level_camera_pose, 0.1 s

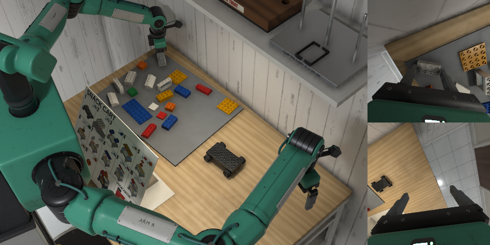R 236 1258 764, 0 100 0, 43 0 -90, 110. L -197 1538 1621, -1 100 0, 17 0 -98, 63. Base. Camera 1580, -5 78 63, 100 6 0
R559815441500600500543500410110 L451885655499600500517500402063 B500500500

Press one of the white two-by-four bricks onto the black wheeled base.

L451885655499600500518500402063
